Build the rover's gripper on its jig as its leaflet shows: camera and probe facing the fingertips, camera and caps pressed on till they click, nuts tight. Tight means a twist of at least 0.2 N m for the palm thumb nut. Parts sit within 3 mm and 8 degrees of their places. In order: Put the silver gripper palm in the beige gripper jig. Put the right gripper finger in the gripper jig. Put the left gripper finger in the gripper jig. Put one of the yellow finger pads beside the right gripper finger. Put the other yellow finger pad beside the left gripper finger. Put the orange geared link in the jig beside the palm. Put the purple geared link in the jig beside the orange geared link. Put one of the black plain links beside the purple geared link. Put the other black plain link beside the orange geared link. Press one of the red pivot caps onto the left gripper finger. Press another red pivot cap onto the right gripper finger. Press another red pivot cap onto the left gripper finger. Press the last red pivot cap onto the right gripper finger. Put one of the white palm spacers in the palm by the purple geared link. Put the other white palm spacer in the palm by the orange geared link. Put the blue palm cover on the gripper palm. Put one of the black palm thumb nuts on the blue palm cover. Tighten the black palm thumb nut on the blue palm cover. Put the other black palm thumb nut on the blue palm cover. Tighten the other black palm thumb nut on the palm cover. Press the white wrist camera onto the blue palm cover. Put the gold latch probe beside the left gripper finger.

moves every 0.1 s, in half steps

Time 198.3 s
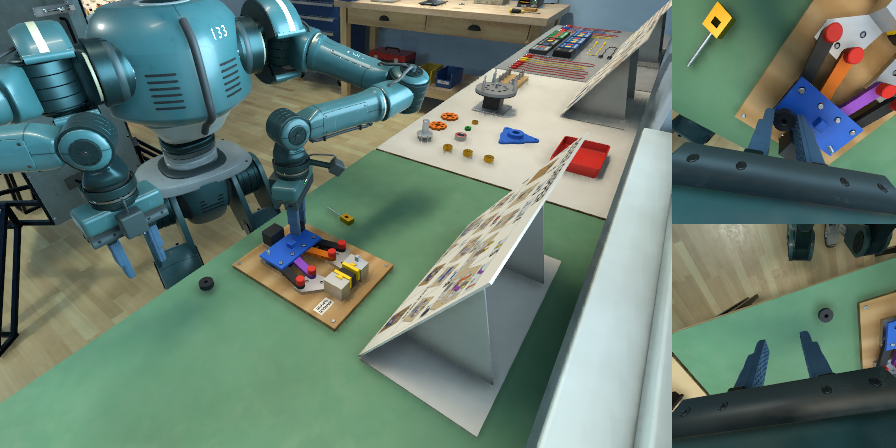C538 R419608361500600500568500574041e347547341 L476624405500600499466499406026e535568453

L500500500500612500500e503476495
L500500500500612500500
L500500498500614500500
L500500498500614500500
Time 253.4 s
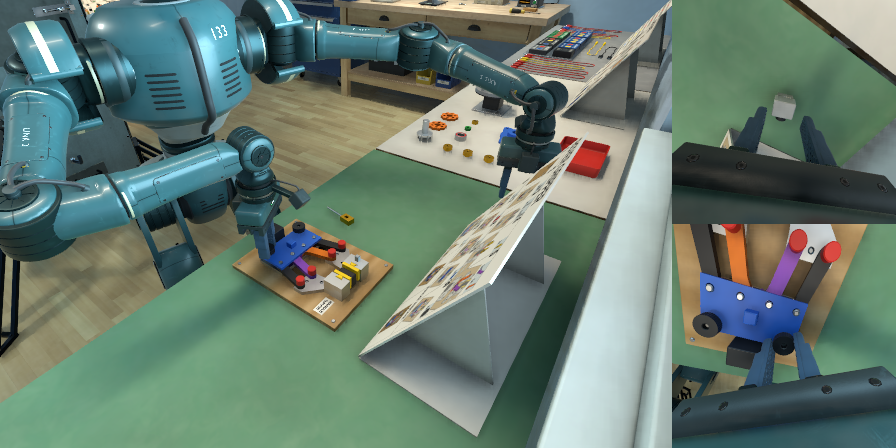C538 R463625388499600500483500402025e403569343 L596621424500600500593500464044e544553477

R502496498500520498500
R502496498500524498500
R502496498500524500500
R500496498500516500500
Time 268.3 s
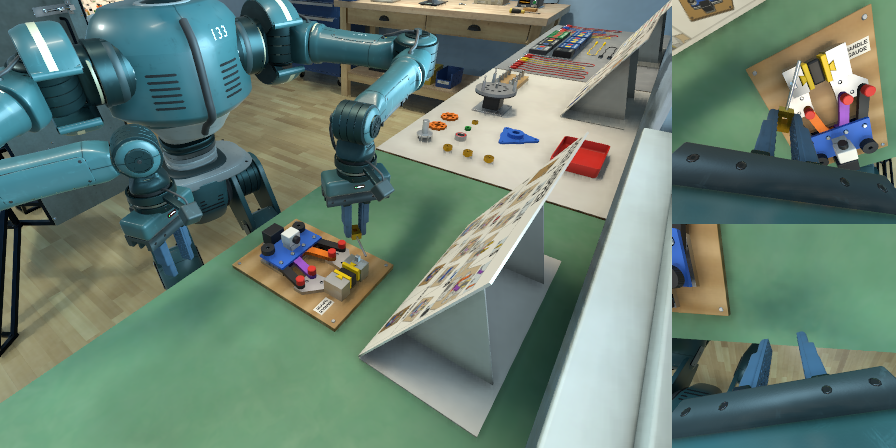C538 R428616369500600500465500406033e360561338 L505614386500600500405500468017e539553455

L503500456500402500500
L504504464500418500500
L504506472498440500500
L501512484498466500500
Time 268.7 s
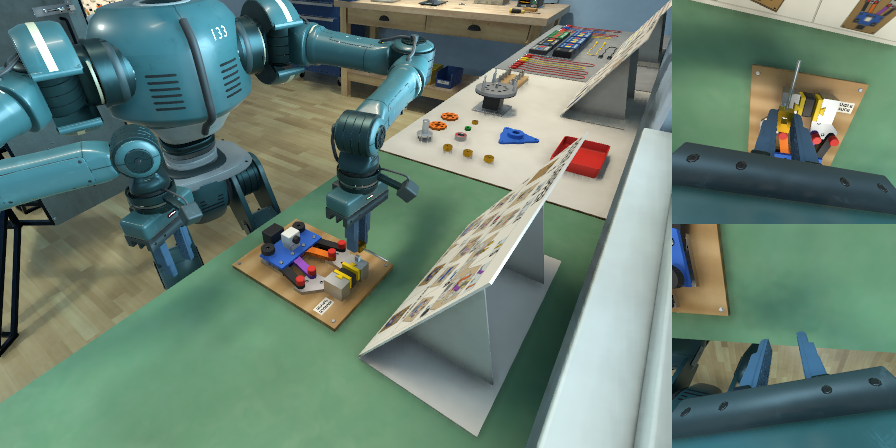C538 R428616369500600500465500406033e360561338 L506615379500600499435499424017e536554449

L499516494500484500500
L500512498
hold
L500500500
hold
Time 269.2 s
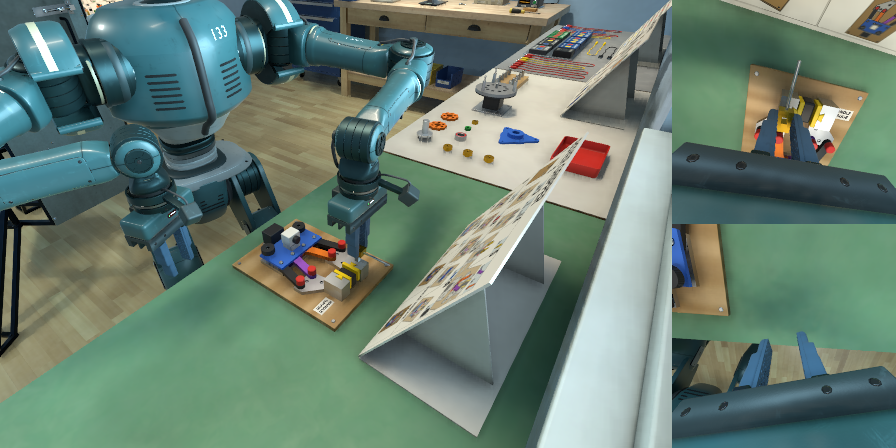C538 R428616369500600500465500406033e360561338 L506617379500600499438499421017e535556448

hold
hold
L500504502
L498508502498502498500
L498510502
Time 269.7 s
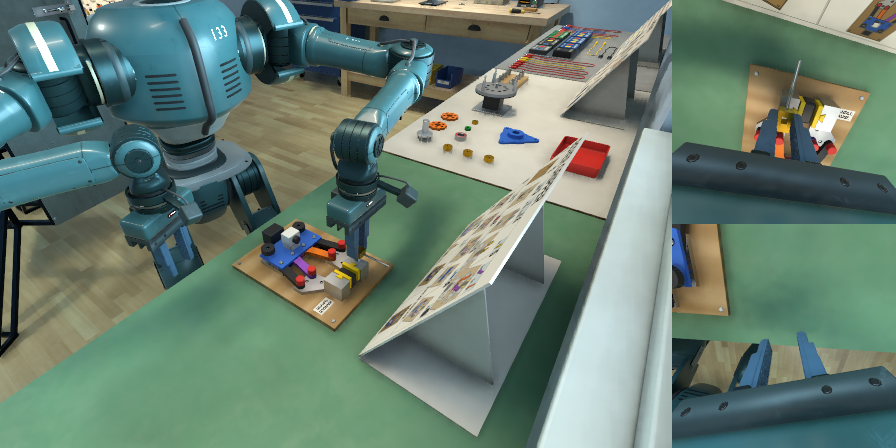C538 R428616369500600500465500406033e360561338 L506618379501600499438499422017e535556448

L500510500
L500512500
L500510500
L500510500
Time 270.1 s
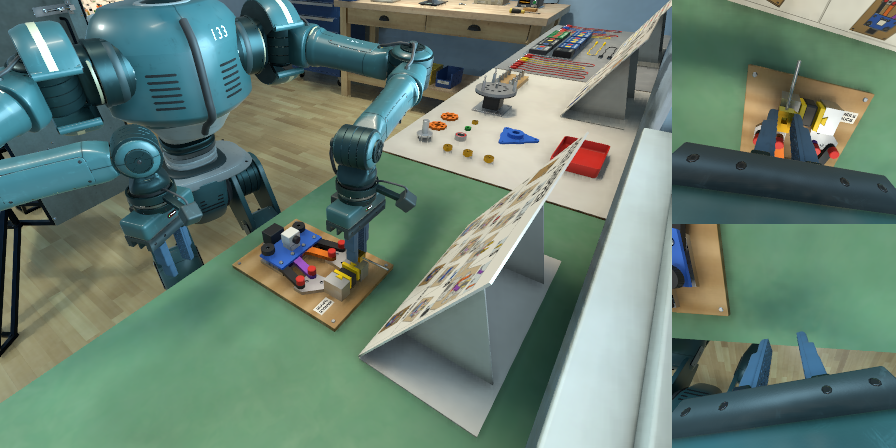C538 R428616369500600500465500406033e360561338 L506621379501600499438499422017e535557448

L500510500
L500510500
L500510500
hold
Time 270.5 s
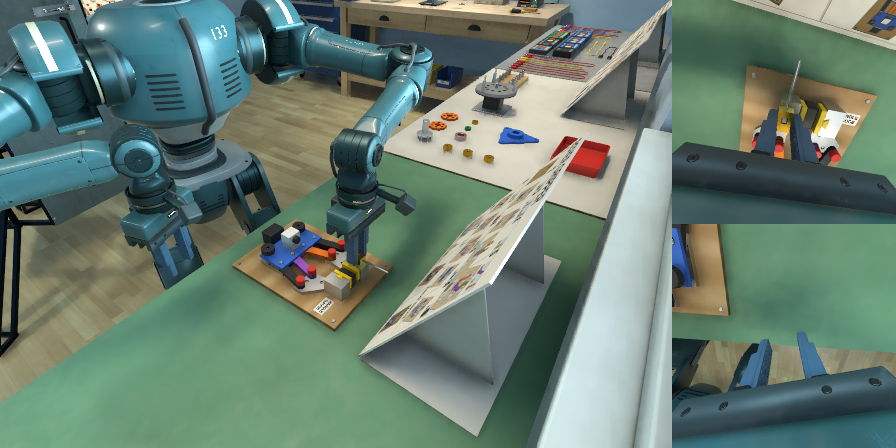C538 R428616369500600500465500406033e360561338 L506622379501600499438499422017e535558448

L500506500
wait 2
L500504500500500500514
R502498502 L500502500500500500507
R507490506 L500500500
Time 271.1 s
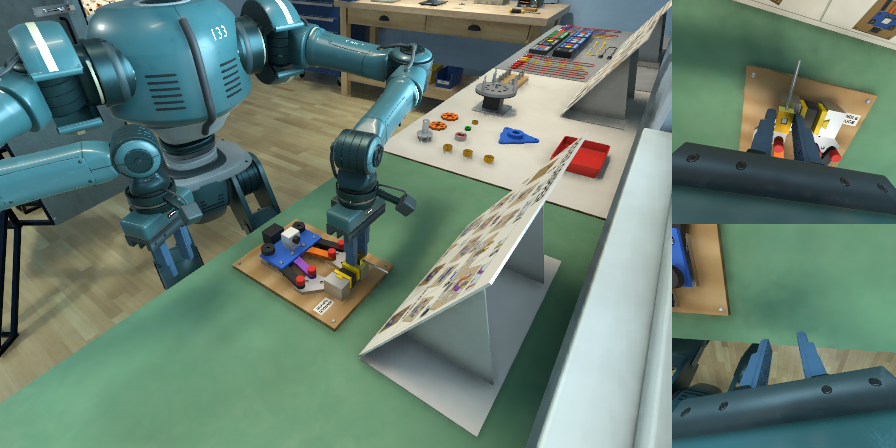C538 R428616369499600500465500406033e360561338 L506623379501600499437499422027e535558448

R514478511498500500537
R518456512 L500490500
R518436512 L502482502
R510426508 L501460506
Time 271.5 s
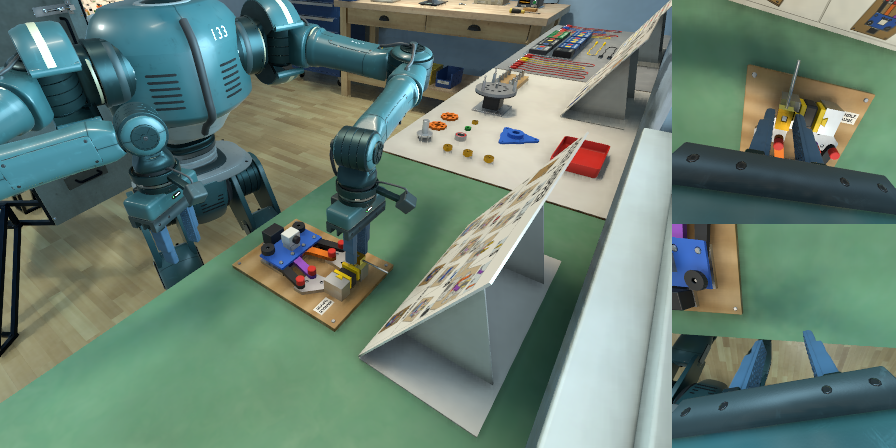C538 R432607372500600499465499406053e365558337 L506621379501600499437499422024e535557449

R503428505 L497440514500500500540
R500446500 L492428535500500500540
R500470500 L487426559500500500540e521458543
R500488500 L486426577
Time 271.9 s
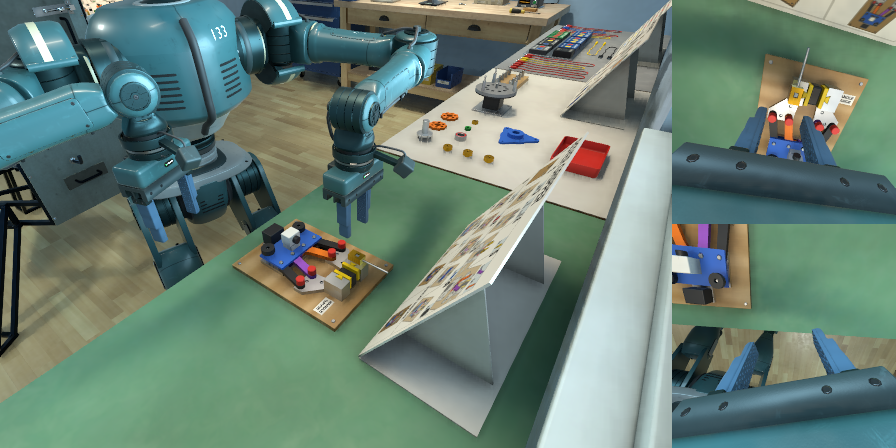C538 R432595372500600500465500406070e367553336 L504606386501600498437499422048e538550454

R500496500 L484430586
L483446580
L486464566
L493482543
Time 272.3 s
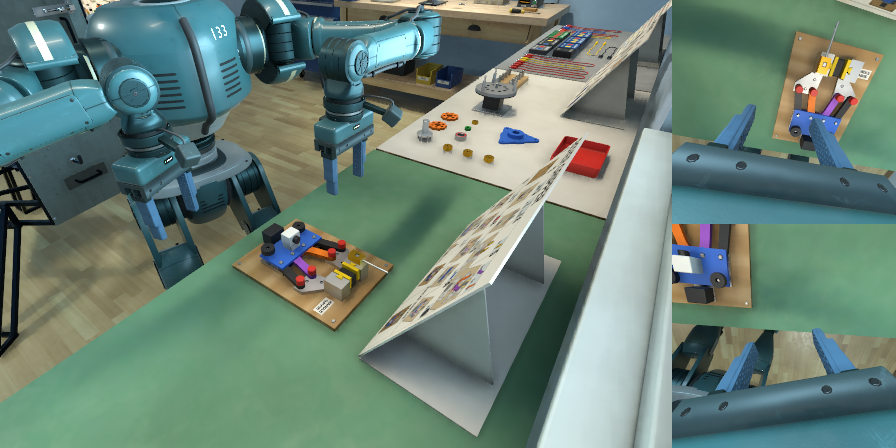C538 R432595372500600500465500406070e367552336 L501594403501600498438499422070e542545467

L495494522
hold
L500502502502500500500
hold
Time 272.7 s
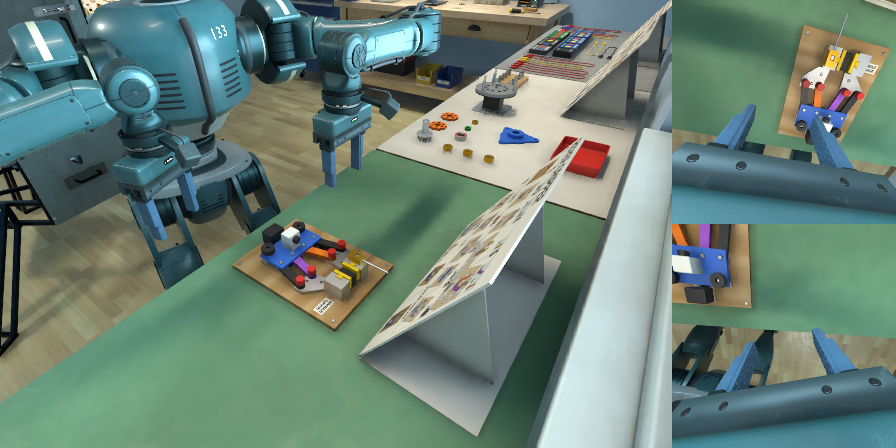C538 R432595372500600500465500406070e368552336 L501594405501600498438499422070e542544469

hold
hold
hold
hold
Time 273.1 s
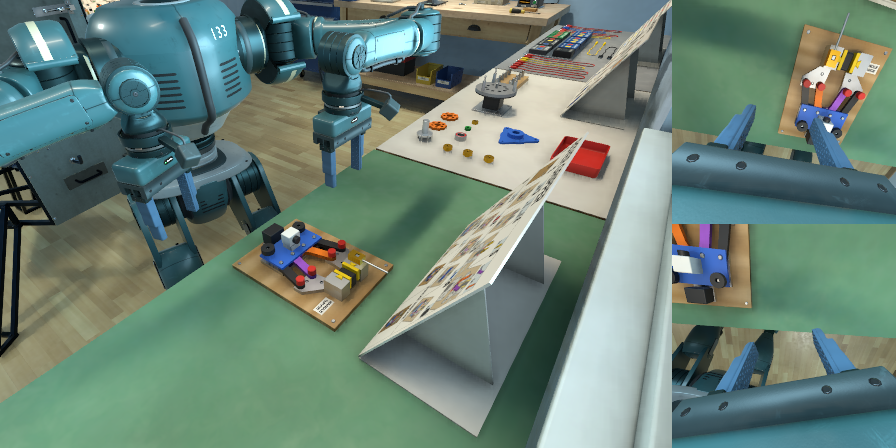C538 R432595372500600500465500406070e368552336 L501594406501600499438500422070e542544469

hold
hold
hold
hold
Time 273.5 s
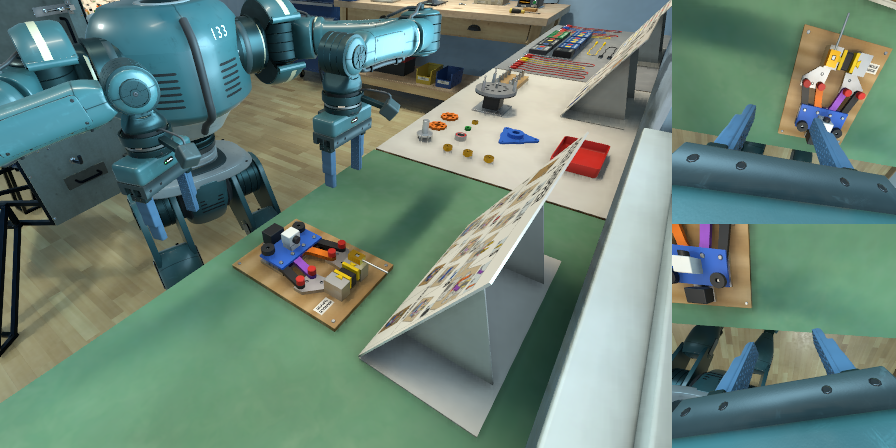C538 R432595372500600500465500406070e368552336 L501594406501600499438500422070e542544469

done
